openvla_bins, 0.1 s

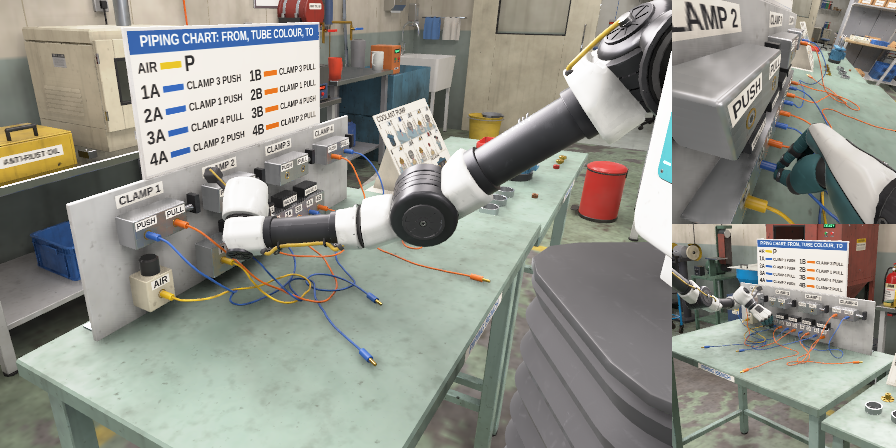R -176 59 1078, -38 71 59, 59 -30 75, 0, tips 15 39 125, 16 53 126, 6 45 63, -10 42 56, -22 42 51. Base. Camera 528, 1 -92 -38

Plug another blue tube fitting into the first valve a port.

128 128 128 128 128 128 0 128 128 128 128 128 128 128 128 128 128 128 128 128 128 128 128 128 128
